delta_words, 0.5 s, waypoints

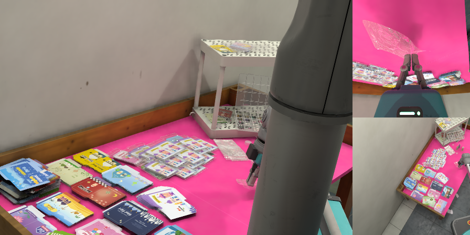R 282 682 1185, -23 97 -4, 16 -1 -99, 2. Camera 1154, 4 39 92, 99 -10 0

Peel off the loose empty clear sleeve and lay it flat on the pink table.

R right 1 down 7 near 3 tipaway 0 close 1
